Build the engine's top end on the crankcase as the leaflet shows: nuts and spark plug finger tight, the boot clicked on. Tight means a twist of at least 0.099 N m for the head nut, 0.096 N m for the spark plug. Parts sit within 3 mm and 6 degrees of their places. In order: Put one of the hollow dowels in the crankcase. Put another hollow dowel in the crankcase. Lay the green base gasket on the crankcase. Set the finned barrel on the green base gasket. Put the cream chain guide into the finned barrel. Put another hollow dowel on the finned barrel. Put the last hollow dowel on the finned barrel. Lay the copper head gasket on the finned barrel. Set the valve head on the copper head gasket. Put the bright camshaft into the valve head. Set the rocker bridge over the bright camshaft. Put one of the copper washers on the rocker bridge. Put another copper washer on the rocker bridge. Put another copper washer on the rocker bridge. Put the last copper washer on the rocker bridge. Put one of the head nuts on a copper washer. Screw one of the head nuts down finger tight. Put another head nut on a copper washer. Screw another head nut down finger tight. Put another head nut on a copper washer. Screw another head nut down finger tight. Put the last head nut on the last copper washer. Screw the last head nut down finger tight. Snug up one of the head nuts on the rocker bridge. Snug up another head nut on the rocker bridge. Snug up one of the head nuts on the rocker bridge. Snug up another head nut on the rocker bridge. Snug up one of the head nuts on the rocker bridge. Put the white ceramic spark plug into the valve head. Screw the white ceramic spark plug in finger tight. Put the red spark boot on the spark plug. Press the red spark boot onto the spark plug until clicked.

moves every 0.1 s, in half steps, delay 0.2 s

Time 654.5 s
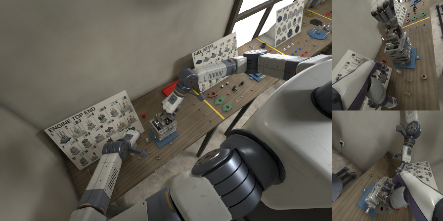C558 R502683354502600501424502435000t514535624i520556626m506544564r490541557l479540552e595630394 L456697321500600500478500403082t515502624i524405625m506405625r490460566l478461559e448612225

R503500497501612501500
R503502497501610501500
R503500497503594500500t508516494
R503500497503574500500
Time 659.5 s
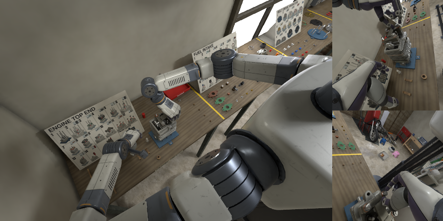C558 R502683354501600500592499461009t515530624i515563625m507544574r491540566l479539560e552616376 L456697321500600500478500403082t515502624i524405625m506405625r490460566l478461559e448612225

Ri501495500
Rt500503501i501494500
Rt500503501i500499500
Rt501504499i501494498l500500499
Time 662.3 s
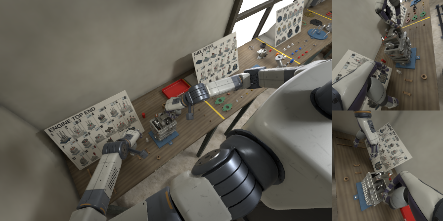C558 R502683354501600499405501531000t515535624i516554625m507545562r490542556l479541551e600645384 L456697321500600500478500403082t515502624i524405625m506405625r490460566l479461559e448612225

hold
hold
Rt503513496i503487495r500501499l500501500
Rt501506498i501494498
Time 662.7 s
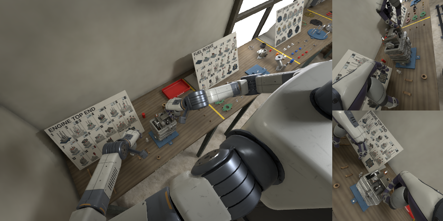C558 R502683354501600500413501550000t514535624i516554625m507545562r490542556l479541551e597650377 L456697321500600500478500403082t515502624i524405625m506405625r490460566l479461559e448612225

Rt500499500i500501500r500499500l500499500
Rt499497500i499503500r500499500l500499500
Rt500496500i499504500
Rt500491500i498511500m500499504r500499502l500500502
Rt500494500r500499506l501499503
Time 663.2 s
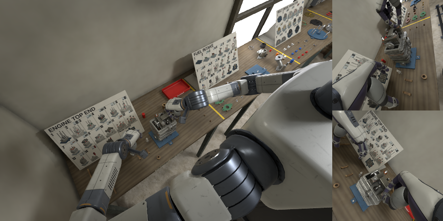C558 R502683354501600501413501550003t515533624i517556626m507545562r490542556l478541551e597650378 L456697321500600500478500403082t515502624i524405625m506405625r490460566l479461559e448612225

Rt500497500i499506500m500499508r500500505l501498504
Rr500499506l501499505
Rt500501500m499500506r500500505l501499505
Rm499500504
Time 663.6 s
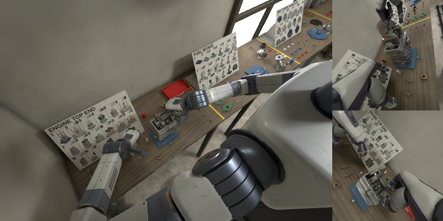C558 R502683354501600501413501550013t515526624i515564625m507544567r490541561l478540554e597650378 L456697321499600500478500403082t515502624i524405625m506405625r490460566l478461559e448612225

R497500500499484499500m499500503
R497500500499462499500
R499500501500432500500
R499500501499410501500
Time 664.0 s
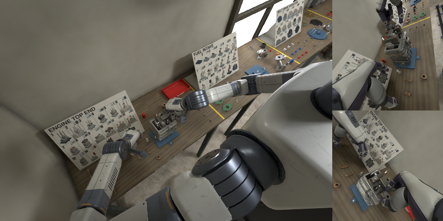C558 R502683353501600500412501547012t515527624i516564625m506543573r491540566l479539559e597649378 L456697321500600500478500403082t515502624i524405625m506405625r490460566l478461559e448612225

R500500503497396500500
R499498501497390500500
R499498501497390500500
R499498501497392500500
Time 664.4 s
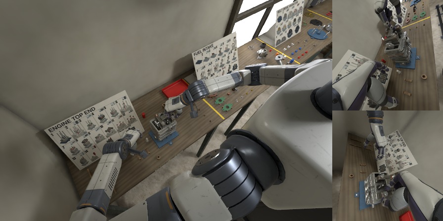C558 R502683354502600501400502506012t515527624i515566625m506543574r491540566l479539559e601641388 L456697321500600500478500403082t515502624i524405625m506405625r490460566l478461559e448612225

R499498501497392500500
R499498499494390500500
R499498499494388500500
R499498499496388498500
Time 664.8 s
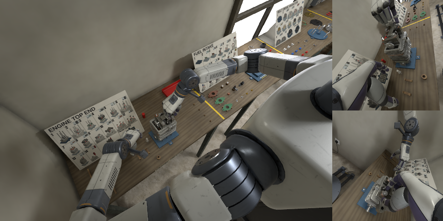C558 R502683354502600502426503433013t515527624i515566626m506543574r490540566l479539559e595628396 L456697321499600500478500403082t515502624i524405625m506405625r490460566l478461559e448612225

R499496499497388500500
R500498497499388499500
R500500497499388499500
R501500499499388499500e402466450
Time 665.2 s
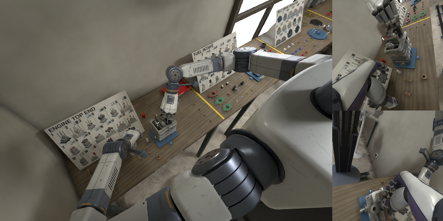C558 R502683354501600500481501402013t515527624i515566626m506543574r490540566l479539559e579625392 L456697321499600500478500403082t515502624i524405625m506405625r490460566l478461559e448612225

R500500500499390499500e412464449
R500500500501390499500e421466449
R500502500501402499500e436476453
R499500499501424499500e457482464
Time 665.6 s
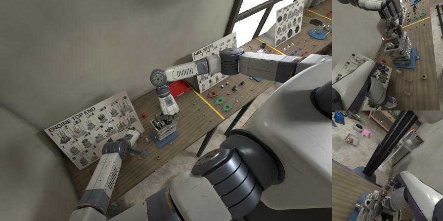C558 R502683354501600499558499419013t515527624i515566626m506543574r490540566l479539559e562619383 L456697321499600500478500403082t515502624i524405625m506405625r490460566l478461559e448612225

R500502500501452499500e475488477
R500502500501476499500
hold
hold
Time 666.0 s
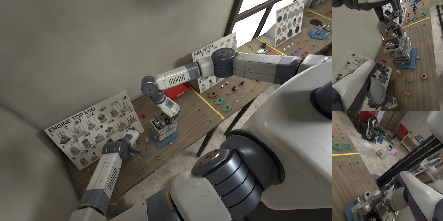C558 R502682354501600500591499458013t515528624i515567626m506543574r491540566l479539559e552616376 L456697321499600500478500403082t515502624i524405625m506405625r490460566l478461559e448612225

hold
hold
Rt500502500i500497500
Rt500504500i500494500
hold
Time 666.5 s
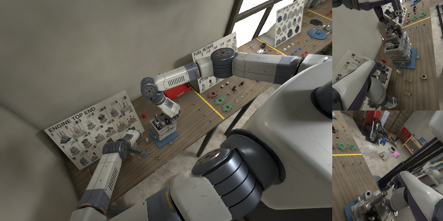C558 R502682354501600500592499462013t515527624i515567626m506543574r491540566l479539559e552615376 L456697321500600500478500403082t515502624i524405625m506405625r490460566l478461559e448612225

Rt500504500i500494499
Rt500503500i500494499
Rt500503500i500494500
R500504500t500504500
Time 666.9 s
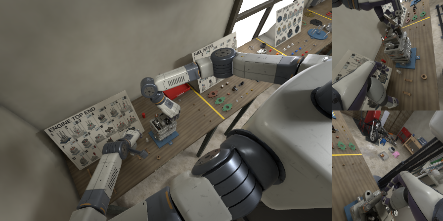C558 R502682354501600500592499462006t515532624i516560626m506544574r491540566l479539559e552615376 L456697321500600500478500403082t515502624i524405625m506405625r490460566l478461559e448612225

Rt500504500i500501500
R500500500500502500500t500501500i500498499
R500500500500516500500t501506498i502489497m500500499r500500499
R500502500500536500500t501512496i503482494m500500497r500500497l500500498
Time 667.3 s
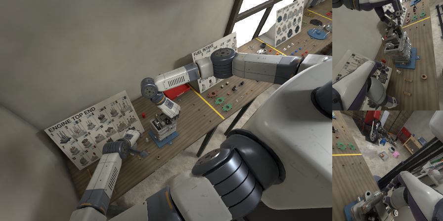C558 R502683354501600500592499461002t515534625i516559626m506543574r490540566l479539559e552616376 L456697321500600500478500403082t515502624i524405625m506405625r490460566l478461559e448612225

R501502501501566501500t502516494i504479492
R500502503501594501500i503481492m500500497r500500497l501500497
R500500503501612501500m501500497r500500497e578528555
R500500503500616500500i501482493m501500497l501501497e589526559
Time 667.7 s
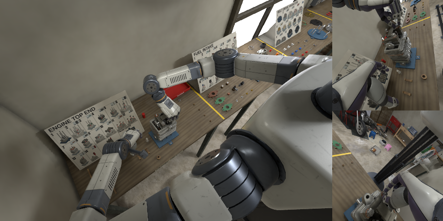C558 R502683353501600501577500436000t514535624i519556626m506543571r491540563l479539557e555617378 L456697321500600500478500403082t515502624i524405625m506405625r490460566l478461559e448612225

R500500503501616501500m500500497r499500497e598526556
R500500503501618501500e605528549
R499500501501620501500t504516495m500500497r500501497l500500498e609526542
R500500503501618501500e604520533
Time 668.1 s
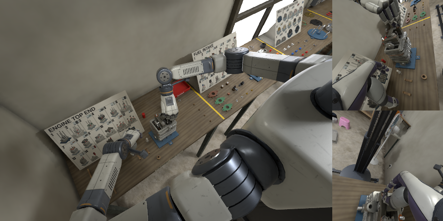C558 R502683353502600501523500403000t514535624i517557626m507544568r490540560l480539555e570623388 L456697321500600500478500403082t515502624i524405625m506405625r490460566l478461559e448612225

R501500501500616503500m500500497r500501498l500501498e596516528
R503500500500614503500e589538506
R503500500500600503500e574564479
R503500500501582501500t505516494m500501499r500501499l499501499e553564469
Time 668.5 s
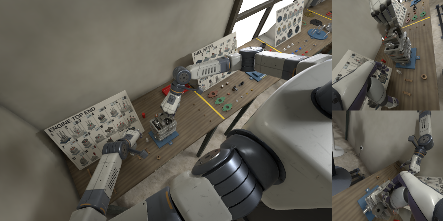C558 R502683354502600501440502420000t514535624i517557626m506544564r490541557l479540552e589627395 L456697321500600500478500403082t515502624i524405625m506405625r490460566l478461559e448612225

R503500500501554501500
hold
hold
R501500499
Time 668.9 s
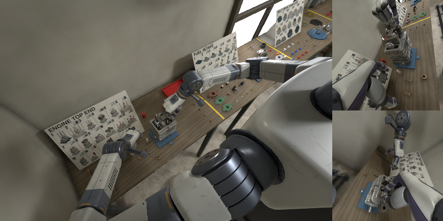C558 R502683354501600500411501455001t514535624i517557626m506544563r490542557l478541551e600637391 L456697321500600500478500403082t515502624i524405625m506405625r490460566l478461559e448612225

hold
R501500499501504499500
R503500500501520499500
R503500500500536500500t506516494r499501499
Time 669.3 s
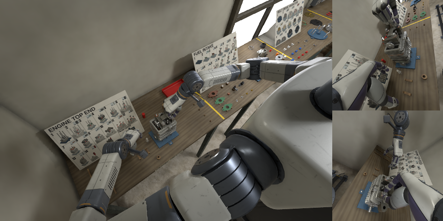C558 R502683354501600500410501457001t515535624i517557626m506545563r490542556l478541551e600637391 L456697321500600500478500403082t515502624i524405625m506405625r490460566l478461559e448612225

R503500500500544500500
R503500500500542500500
R503500497501528499500
R503500497
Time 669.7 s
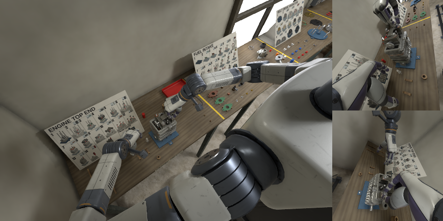C558 R502683354501600500403501475001t516535624i517557626m506545563r490543556l478541551e602640389 L456697321500600500478500403082t515502624i524405625m506405625r490460566l478461559e448612225

R503500497501504499500
hold
hold
R503500497500502500500
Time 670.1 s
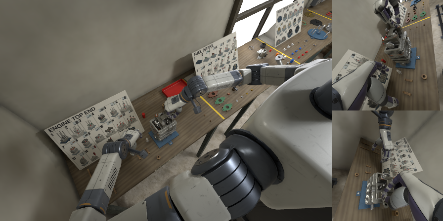C558 R502683354501600500401501488001t517535624i517557626m506545563r490543556l478541551e602642387 L456697321500600500478500403082t515502624i524405625m506405625r490460566l478461559e448612225

R503500497500520500500
R503498497500540500500
R503498497501554499500
R503500497503556500500
R502500496503538500500
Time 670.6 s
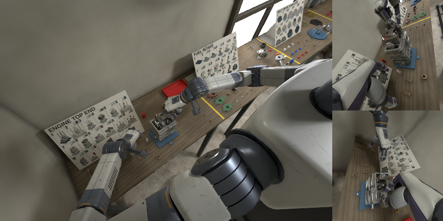C558 R502683354501600500400501495001t517535624i517557626m506545563r490543556l478541551e602645384 L456697321500600500478500403082t515502624i524405625m506405625r490460566l478461559e448612225

R500498497500518500500
hold
R501500499
hold
